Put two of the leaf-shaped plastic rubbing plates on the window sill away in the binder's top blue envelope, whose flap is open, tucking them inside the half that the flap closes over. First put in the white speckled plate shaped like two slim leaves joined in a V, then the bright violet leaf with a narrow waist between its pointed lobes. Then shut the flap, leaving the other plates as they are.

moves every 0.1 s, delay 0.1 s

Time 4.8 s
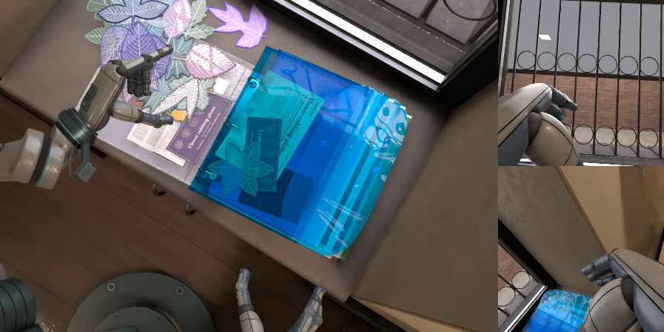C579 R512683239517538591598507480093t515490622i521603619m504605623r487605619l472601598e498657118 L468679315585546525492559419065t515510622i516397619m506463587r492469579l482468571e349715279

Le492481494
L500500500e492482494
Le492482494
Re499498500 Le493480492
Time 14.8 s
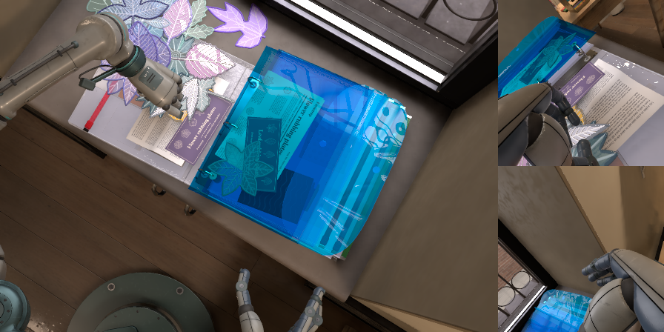C579 R512683239517538591598507479093t515490622i521603619m504605623r487605619l472601598e497657118 L455751330503600498417503555007t517470604i518434605m506464587r491468578l481467570e370704293

Lt500498499i500503499m500502496r500501496l501501497
Lt501496499i501504499m500502496l502501496
Li501504499m500502496r500501496l502501496
Lt501496499i501504499m500502496r500501496l502500496
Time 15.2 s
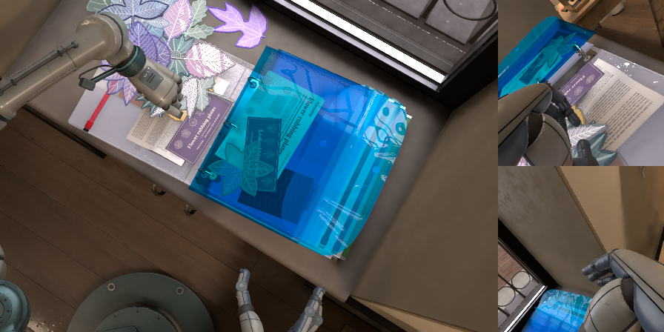C579 R512683239517538591598507479093t515490622i521603619m504605623r487605619l472601598e497657118 L454752330503600498417503555005t517470604i518436604m506465584r491469575l482468568e370704293

Lm500502496r500501496l501501496
Lm500501496r500501496l501500497
Lt500496498m500501496r500501496l500500497
hold
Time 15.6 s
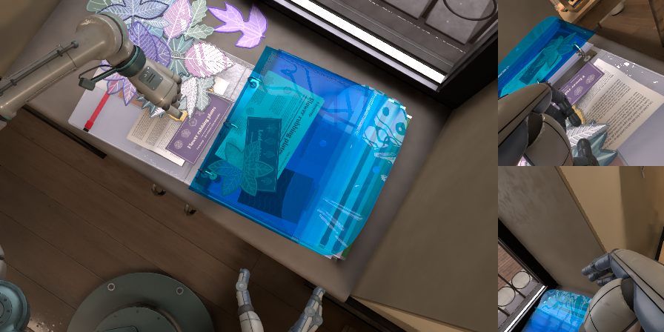C579 R512683239517538591598507479093t515490622i521603619m504605623r487605619l472601598e497657118 L454751331503600498417503555003t518470604i519436604m506467579r492470571l483469562e370704293

L500500501499500501500m500500497r500500496
L501497501496500502500
L501494501495500503500
L501494501495500504500
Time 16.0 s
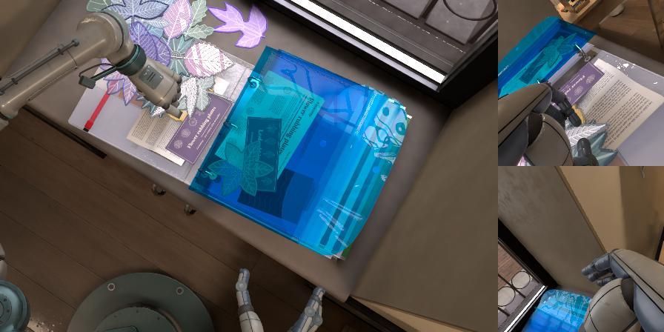C579 R512683239517538591598507479093t515490622i521603619m504605623r487605619l472601598e497657118 L454751331501600496417504555003t518469604i519436605m506468575r492471568l483469560e371705294

L501495500496500503500
hold
L500499500499500501500
hold
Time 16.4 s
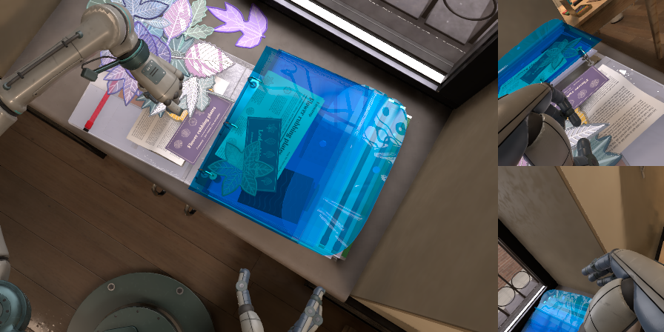C579 R512683239517538591598507479093t515490622i521603619m504605623r487605619l472601598e497657118 L455749331497599490417503555003t518469604i519436605m506467575r492471568l483469560e374706295

hold
L501495501496500502500
L501491501492500505500
L499491498492500506500
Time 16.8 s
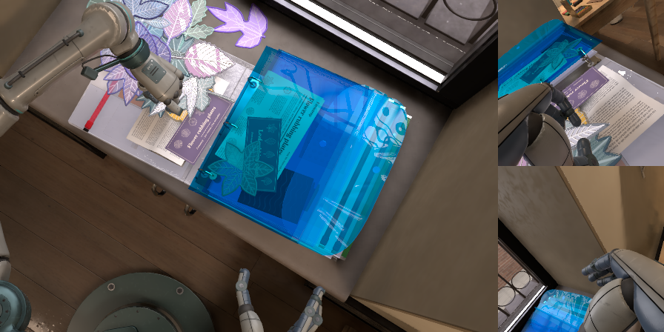C579 R512683239517538591598507479093t515490622i521603619m504605623r487605619l472601598e497657118 L454749331496599489417503555003t518469604i519436605m506467575r492471568l483469560e376706296

L496492494494500504500
L493491489497500502500
L492490486499499501500
L500484488499497500500
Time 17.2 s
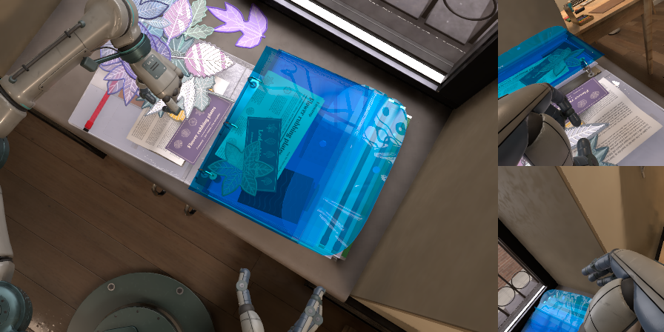C579 R512683239517538591598507479093t515490622i521603619m504605623r487605619l472601598e497657118 L453745329490597478416503555003t518469604i519436605m506467575r492471568l483469560e378706296

L509477491499495500500
L516472493499493500500t500496498i500506497m500500499r500500497l501500500
L520471494499492500500m501500497r500500496l501500499
L521472495498492499500
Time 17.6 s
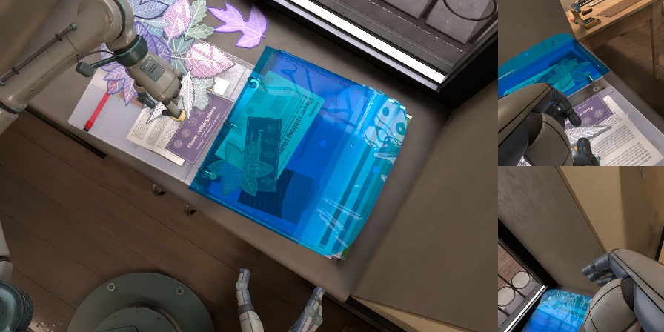C579 R512683239517538591598507479093t515490622i521603619m504605623r487605619l472601598e497657118 L456735323491597477413504548002t518469604i518436605m506467575r492471568l483469560e376705296

L524473494498491499500m500500497r500500496l501500499
L529477493498488499500
L534482491498486499500
L539489490498484499500
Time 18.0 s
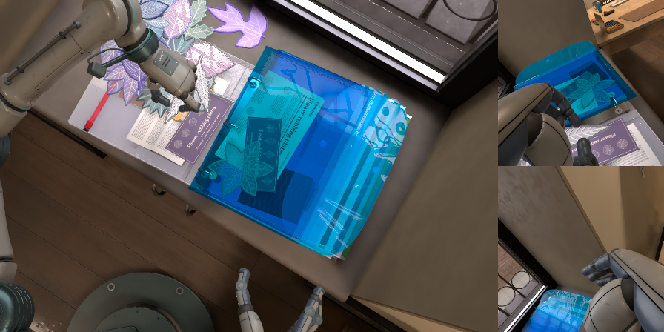C579 R512683239517538591598507479093t515490622i521603619m504605623r487605619l472601598e497657118 L467723321496596473406506535002t518469604i518436605m507467571r492471565l483469557e381704297

L542495489498483499500
L543498489497483499500e514504503
L543499489497483499500e516504503
L543501488498482499500e517503503
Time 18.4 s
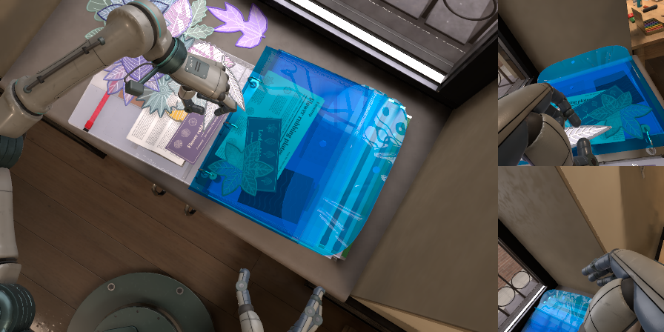C579 R512683239517538591598507479093t515490622i521603619m504605623r487605619l472601598e497657118 L484720316504595469401507511002t518469604i518436605m507467571r492471565l483469557e387704298

L543500488498482499500e516501501
L543500488498482498500e520501502
L544500489498482498500e522500501
L543501488498482499500e525500500
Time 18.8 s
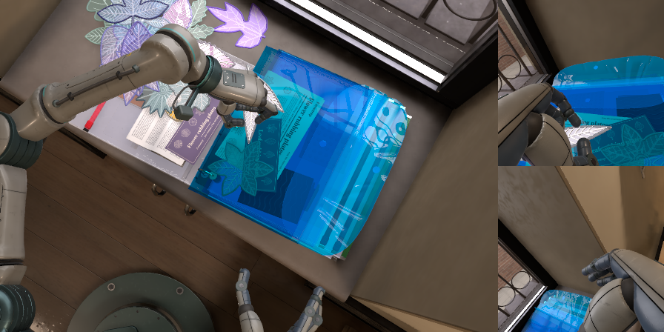C579 R512683239517538591598507479093t515490622i521603619m504605623r487605619l472601598e497657118 L503719311513594467402508484002t518469604i518436605m507467571r492471565l483469557e396705299

L543501488498482499500e527499499
L543501488498482499500e529499497
L543500488498483499500
L543501489498483499500
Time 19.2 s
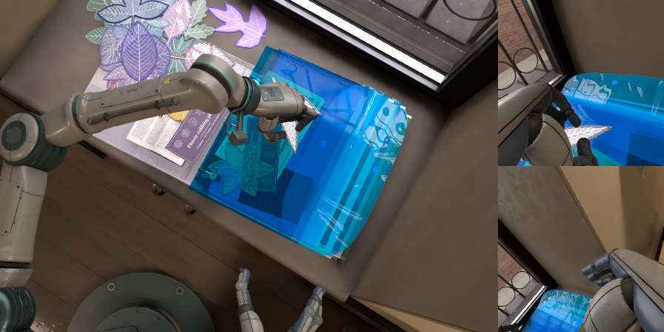C579 R512683239517538591598507479093t515490622i521603619m504605623r487605619l472601598e497657118 L523719306523592468409508459002t518469604i518436605m507467571r492471565l483469557e408704298

L543500488498482498500
L542501488499482499500
L543500488499482499500e539494484
L544500488498482499500e543496479
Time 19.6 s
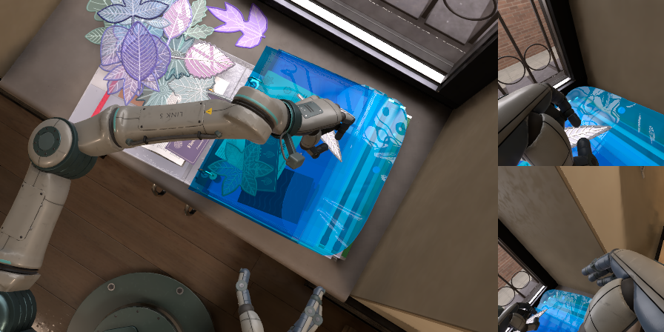C579 R512683239517538591598507479093t515490622i521603619m504605623r487605619l472601598e497657118 L542719301531590471423507437002t518469604i518436605m507467571r492471565l483469557e423701294

L544501488498482499500
L543500488498482499500
L540500489499483499500
L532500491499486499500
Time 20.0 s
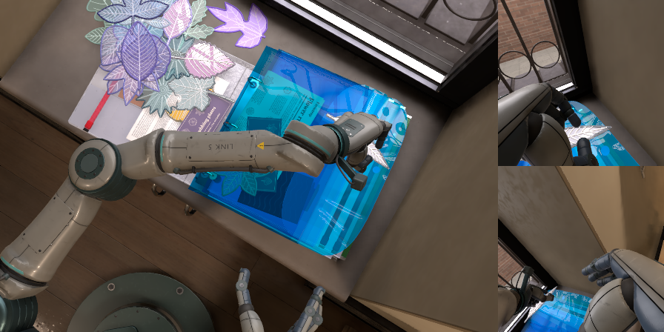C579 R512683239517538591598507479093t515490622i521603619m504605623r487605619l472601598e497657118 L559718297538589476439505421002t518469604i518436605m507467571r492471565l483469557e442698283

L523501494500490499500
L512501498500494499500
L504500499
hold
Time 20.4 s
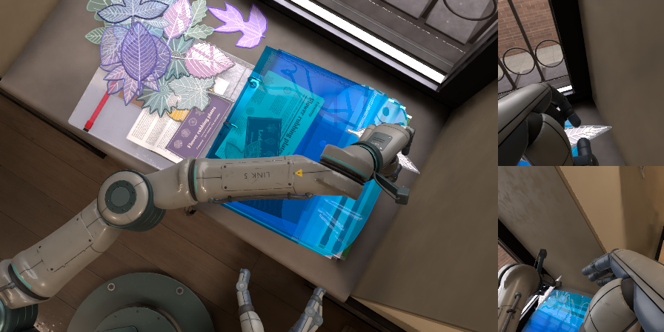C579 R512683239517538591598507479093t515490622i521603619m504605623r487605619l472601598e497657118 L571718294543588481454504411002t518469604i518436605m507467571r492471565l483469557e453695272

hold
L499503501499500496500
L499504501496500490500
L498505502494500486500
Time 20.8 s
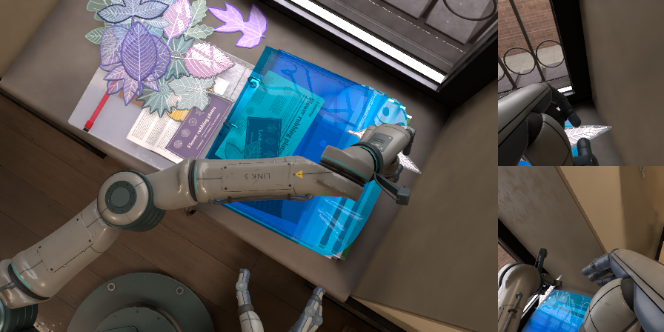C579 R512683239517538591598507479093t515490622i521603619m504605623r487605619l472601598e497657117 L572718293546587481455504411002t518469604i518436605m507467571r492471565l483469557e452696273

L498504502493500485500e480516522
L498505501493500484500
L498505500493500484500
L498505500494500487500
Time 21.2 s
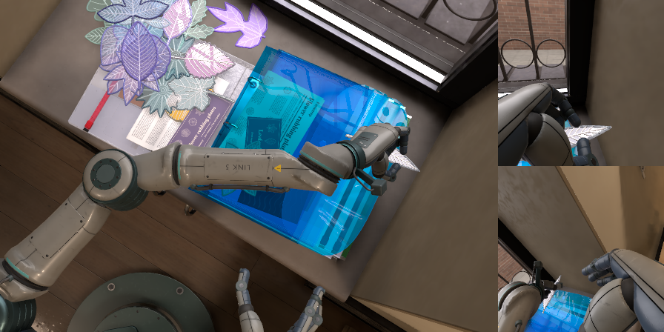C579 R512683239516538591598507480093t515490622i521603619m504605623r487605619l472601598e497657118 L572720294564572474457506410002t518469604i518436605m507467571r492471565l483469557e444702282

L499503501496500491500
L499501500498500495500
hold
hold
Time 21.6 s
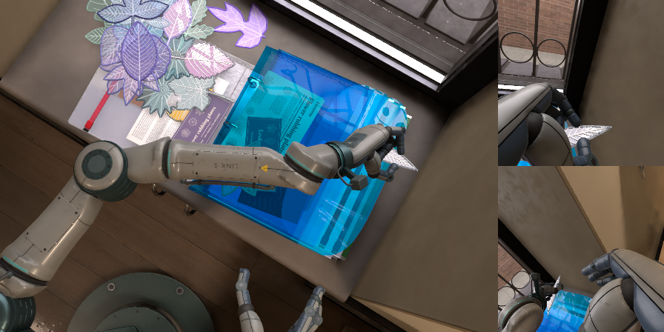C579 R512683239516538591598507480093t515490622i521603619m504605623r487605619l472601598e497657118 L571720294573561470458506410002t518469604i518436605m507467571r492471565l483469557e439705286

hold
L500505501499500500500
L499509502
L497511503500499501500
L495509503501500502500
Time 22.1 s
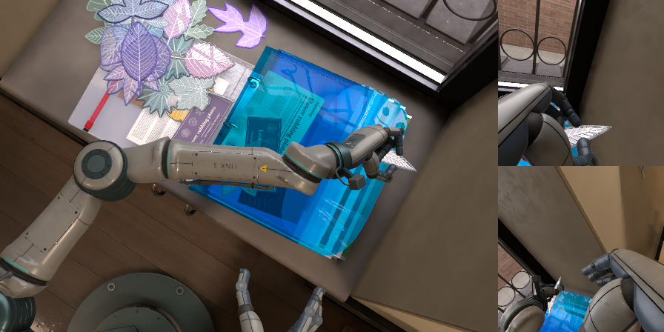C579 R512683239517538591598507479093t515490622i521603619m504605623r487605619l472601598e497657118 L571722294574560469458505410002t518469604i518436605m507467571r492471565l483469557e438706286

L494508502502500504500
L494508503502500505500
L494507503502500505500
L494507504503500505500
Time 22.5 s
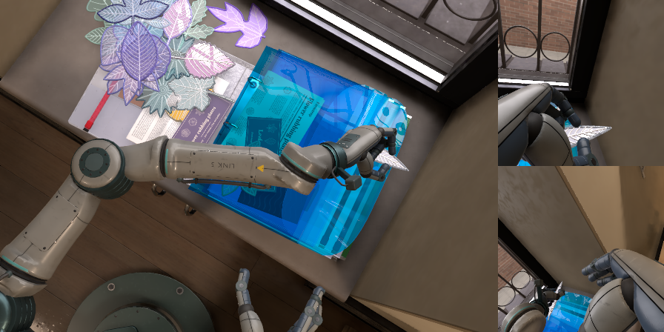C579 R512683239517538591598507480093t515490622i521603619m504605623r487605619l472601598e497657118 L569726295571565471458505410002t518469604i518436605m507467571r492471565l483469557e437706287

L494507504503500505500
L494507503502500505500
L493506503502500505500
L492506503502500504500
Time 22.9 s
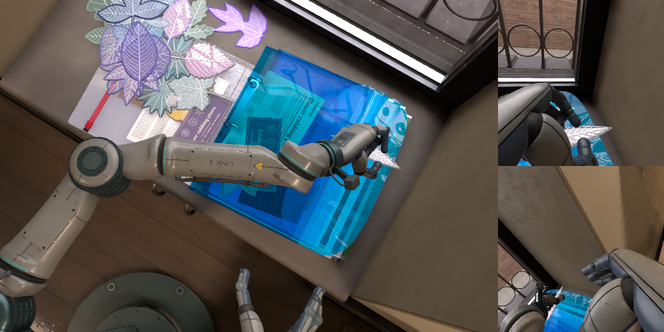C579 R512683239517538591598507479093t515490622i521603619m504605623r487605619l472601598e497657118 L566730297566571473457505410002t518469604i518436605m507467571r492471565l483469557e436706288

L492505504502500504500
L493505504502500503500e497503502
L496503503501500502500
hold
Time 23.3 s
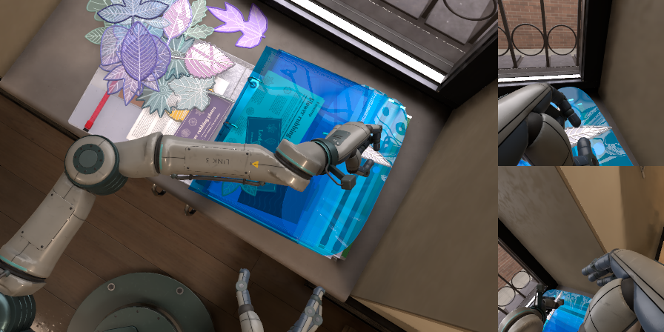C579 R512683239517538591598507480093t515490622i521603619m504605623r487605619l472601598e497657118 L562732299562575476457506410002t518469604i518436605m507467571r492471565l483469557e435706289

hold
hold
L497502501501500501500
L493503502
L491504504501501501500
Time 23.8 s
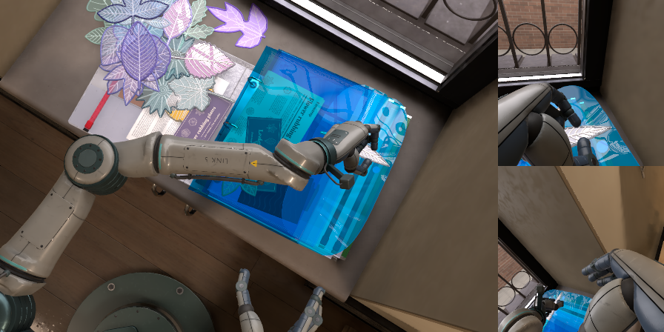C579 R512683239517538591598507479093t515490622i521603619m504605623r487605619l472601598e497657118 L561733299560576476457506410002t518469604i518436604m507467571r492471565l483469557e434706289

L492504505501501502500
L492504504
L491504505500499502500
L491505506500499502500
